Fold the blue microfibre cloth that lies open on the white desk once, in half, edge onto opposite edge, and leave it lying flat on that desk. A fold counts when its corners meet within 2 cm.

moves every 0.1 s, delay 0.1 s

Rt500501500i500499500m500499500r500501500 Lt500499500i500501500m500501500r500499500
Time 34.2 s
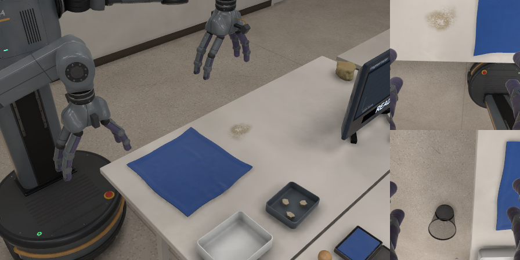C538 R435666442500600500575500566152t522413676i522587676m478587676r478413676e333637433 L522643527500600500425500434151t522588676i522412676m478412676r478588676e480615617

R502501502500496500500t500509500i500491500m500491500r500509500e500496499 L498503499500496500500t500491500i500509500m500509500r500491500
R505504506500490500500t500512500i500488500m500488500r500512500e501490497 L495509497500490500500t500488500i500512500m500512500r500488500
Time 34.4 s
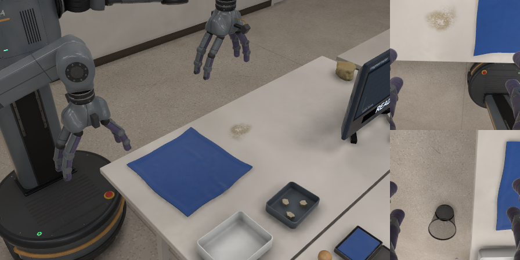C538 R435667442500600500575500566152t522414676i522586676m478586676r478414676e333637433 L522643527500600500425500434151t522587676i522413676m478413676r478587676e480615617

R509506510500483500500t500511500i500489500m500489500r500511500e502482495 L492515494500483500500t500489500i500511500m500511500r500489500
R512508513500478500500t500507499i500490499m500490499r500510499e504478495 L490519492500478500500t500493500i500511500m500511500r500489500
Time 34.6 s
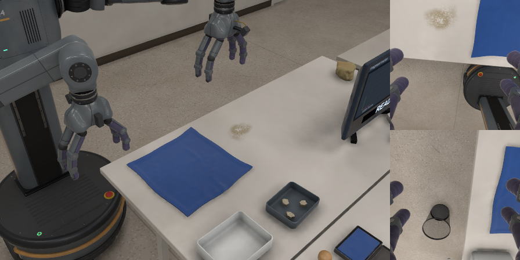C538 R437668444500600500568500574135t522423676i522577676m478577676r478423676e334635432 L521646526500600500432500426135t522577676i522423676m478423676r478577676e480616617

R513510515500475500500t500505500i500489500m500489500r500511500e507476496 L488522491500475500500t500495500i500511500m500511500r500489500
R514511518500472500500t500505500i500489500m500489500r500511500e510485500 L487526491500472500500t500495500i500511500m500511500r500489500
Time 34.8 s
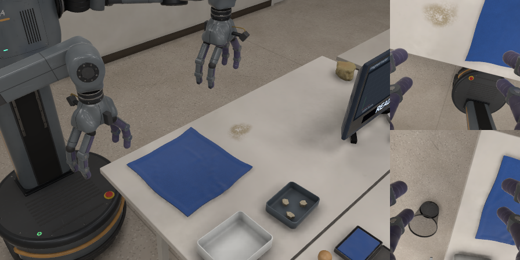C538 R439670447499600500553501585124t522428676i522570676m478570676r478430676e335630431 L518651524500600500447500415125t522573676i522429676m478429676r478571676e480617617

R516511519501469499500t500507500i500488500m500488500r500512500e514496504 L485528490500469500500t500494500i500511500m500511500r500489500
R517513520501467499500t500508500i500489500m500489500r500511500 L485529489499467500500t500493500i500511500m500511500r500489500
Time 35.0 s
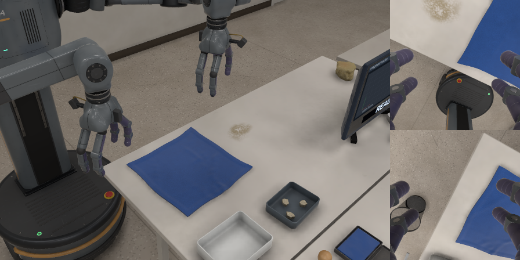C538 R443672452499600500532500595114t522431676i522564676m478564676r478436676e337626431 L515657522500600500468500405114t522569676i522436676m478436676r478564676e480618618

R517513520500466499500t500508500i500489500m500489500r500511500 L484530488499466500500t500492500i500511500m500511500r500489500
R518513520500466499500t500508500i500488500m500488500r500512500 L484529488500466500500t500491500i500512500m500512500r500488500
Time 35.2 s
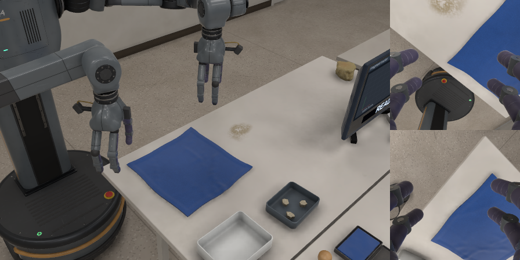C538 R447675456500600500507500600101t522436676i522556676m478556676r478444676e341626433 L512663519500600500493500400103t522565676i522443676m478443676r478557676e479620618

R517512519500467500500t500509500i500488500m500488500r500512500 L484528489500467500500t500491500i500512500m500512500r500488500
R516512519500469500500t500509500i500488500m500488500r500512500 L485528489499469500500t500491500i500512500m500512500r500488500
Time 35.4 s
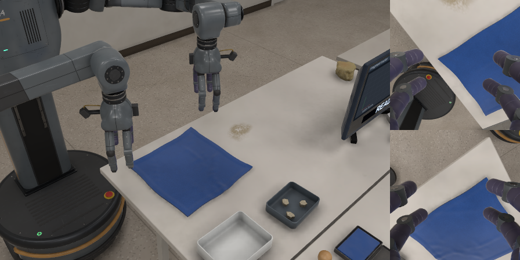C538 R451678460500600500480500598089t522441676i522549676m478549676r478451676e345627435 L508670517500600500520500402090t522559676i522450676m478450676r478550676e479622617

R515511518500471499500t500509500i500495500m500495500r500505500 L487526490499471500500t500491500i500505500m500505500r500495500
R514510516500474499500t500510500i500495500m500495500r500505500 L488523492500474500500t500491500i500505500m500505500r500495500
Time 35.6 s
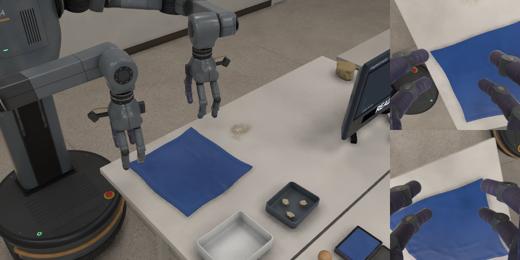C538 R454681465499600500458499591076t522447676i522542676m478542676r478458676e349627437 L505676514500600500542500409077t522553676i522457676m478457676r478543676e479624616

R511508513500478499500t500512500 L489519492500478500500t500489500
R509506510500483499500t500504500i500491499m500491499r500509499 L491515493500482500500t500496499i500508499m500508499r500492499
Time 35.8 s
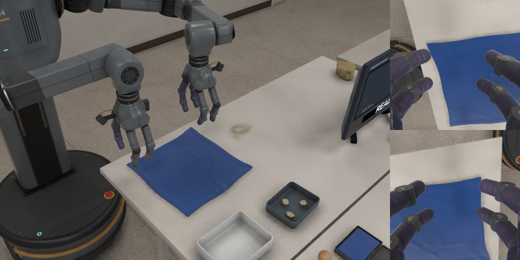C538 R457683468499600500441499581068t522454676i522541676m478541676r478459676e353628439 L503681512500600500559500419070t522547676i522459676m478459676r478541676e479626615

R505504506500489499500t500514497i500476494m500476494r500524494 L495509496500489500500t500486497i500524494m500524494r500476494
R502501503t500505499i500495499m500495499r500505499 L498503499499496500500t500496499i500505499m500505499r500495499
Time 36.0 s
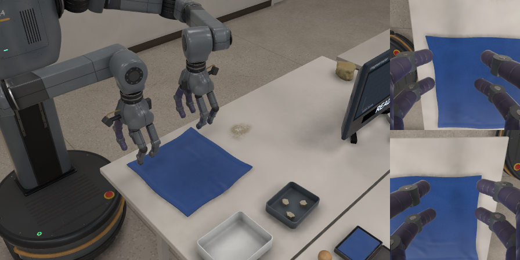C538 R459684470500600500433500575061t522458676i522538676m478538676r478462676e355628440 L501684511500600500567500426063t522543676i522461676m478461676r478539676e479627614

R500500501500499500500t500500501i500508501m500508501r500492501 L499500500t500499500i500493501m500493501r500507501
L499499501500500500500t500503502
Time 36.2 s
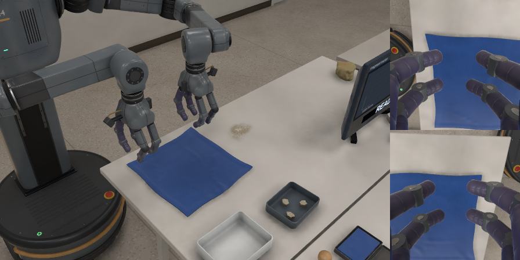C538 R459685470500600500430500572044t522465675i522527674m478527674r478473674e355628440 L501685511500600500570499428046t522537675i522472674m478472674r478528674e479627614

hold
L500500500
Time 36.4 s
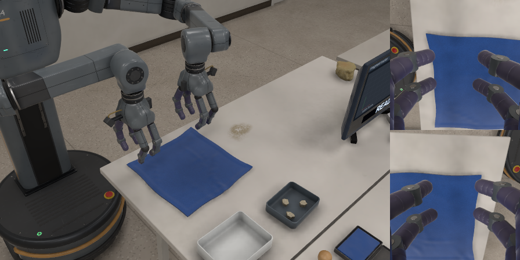C538 R459685471500600500430500571057t522461676i522537675m478537675r478463675e355628441 L501685511500600500570500428058t522539676i522463675m478463675r478537675e479627615

R501510503500501500500e502500501 L499510501
R504526510 L498526503500501500500
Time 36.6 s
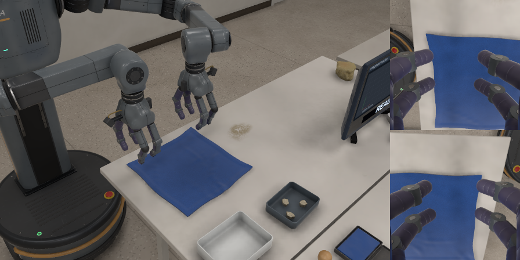C538 R459685471500600500430500572059t522461676i522538675m478538675r478461675e355628440 L501685511500600500570500428059t522539676i522461676m478461676r478539676e479627615

R507535514500501500500 L497536505
R507538515 L497538506500501500500
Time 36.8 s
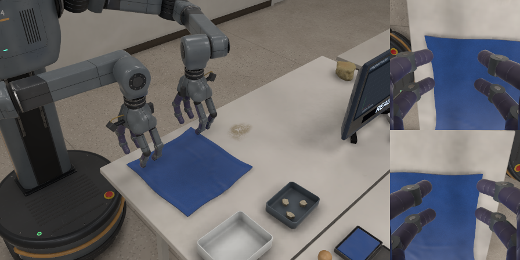C538 R460692473499600500431499572059t522461676i522539675m478539675r478461675e356629441 L500692512500600500569500428059t522539676i522461676m478461676r478539676e479628615

R504532511 L498531504
R501523505500501499500 L499522501
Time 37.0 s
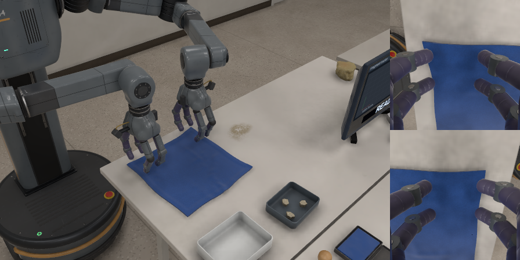C538 R462701476499600500431499572059t522461676i522539675m478539675r478461675e358633444 L500701513500600500569500427059t522539676i522461676m478461676r478539676e478630616

R500515500 L499515500
R500511499 L499511500
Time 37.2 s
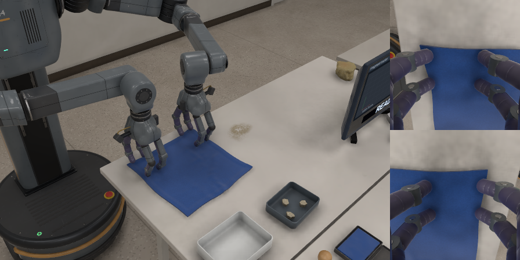C538 R462704477500600500432500573059t522461676i522539675m478539675r478462675e358635445 L500704513500600500569500427059t522539676i522461675m478461675r478539675e478631616

R499512500 L499513500i500499501r500501501
Ri500501501m500501501r500498501 Lm500499501
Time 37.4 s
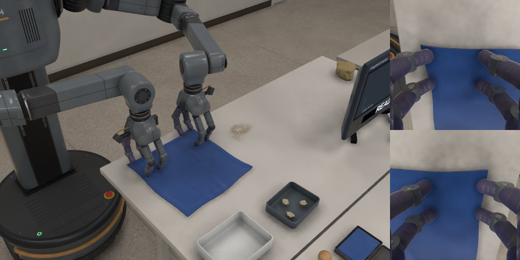C538 R462704477501600500432501573059t522461676i522539675m478539675r478462675e359635445 L499704513501600500569499427059t522539676i522462675m478462675r478539675e477631616

R500512499
Rt500500499
Li500498502m500498502
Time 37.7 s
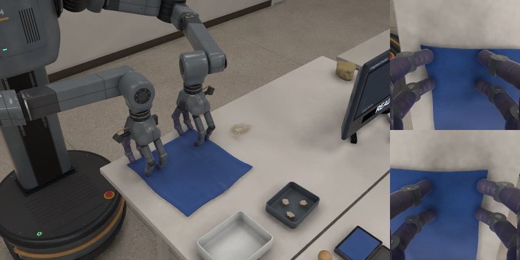C538 R462704477501600500432501573059t522460676i522539675m478539675r478461675e358635445 L499704513501600500569499427059t522539676i522462675m478461675r478539676e477631616

R500509499500500501500i500502502 L500509499t500500499
R500504499i500501501r500499501 L500504499t500499500m500499502r500500501
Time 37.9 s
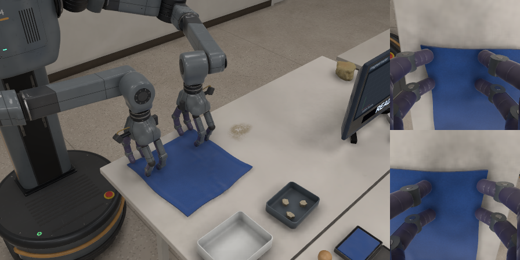C538 R462704477501600500432500573059t522460675i522539675m478539675r478461675e358636445 L499704513501600500569499427059t522539676i522462675m478461675r478539676e477631616

R501502498i500499501m500499501r500501501 L500502499t500495499i500505499m500506499r500494499
Rt500512498i500482496m500482496r500518496 L500502499t500487498i500519496m500519496r500482496
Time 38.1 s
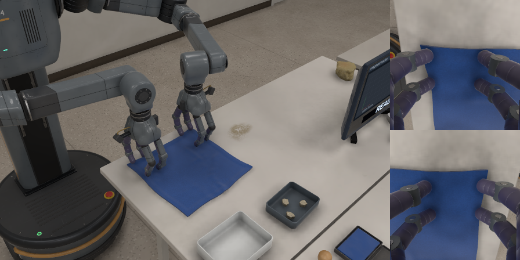C538 R462704477500600500432500573059t522460675i522539676m478539676r478462676e359635445 L500704513500600500569500427058t522539676i522461676m478461676r478538676e478631616

R500502498t500524494i500464489m500464489r500534489 L501503499t500476493i500535489m500535489r500466489
R500502499t500535488i500452479m500452479r500547479 L501502499t500468488i500544481m500543481r500456481
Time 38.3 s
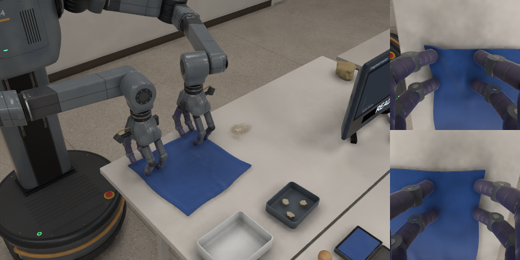C538 R462704477500600500432500573053t522463675i522535675m478535675r478466675e359635445 L499704513500600500569500427047t522533675i522467675m478468675r478533675e478631616

R501501499t500529489i500463482m500463482r500537482 L501500499t500474490i500533485m500533485r500466485
R501500499t500517495i500482494m500480493r500520493 L501499499t500487497i500515496m500518494r500481494
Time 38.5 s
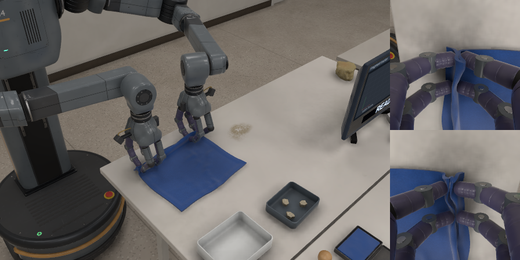C538 R463705476500600500432500573005t522483670i522507666m478510668r478490667e359635445 L500705513500600500569500427001t522514669i522493666m478490668r478511668e478632616

Rt500510498i500490498m500487497r500513497 L501499499t500491499i500511498m500515496r500486496
R500500499t500505500i500496501m500493500r500507500 Lt500505503i500493505m500497503r500503503
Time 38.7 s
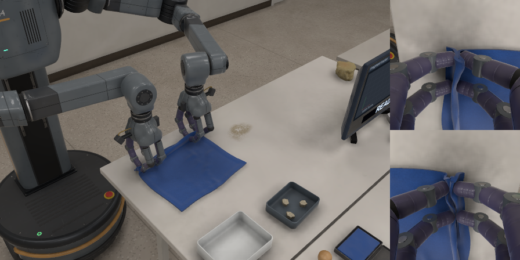C538 R463705476500600500432500573004t522484671i522508668m478510669r478490668e359635445 L500704512500600500569500427001t522513670i522493668m478489669r478510669e478631616

Ri500496500r500506499 L501500499t500511506i500481508m500485507r500515507
R501501498t500504500i500499502m500496500r500503501 L501500498t500511505i500483508
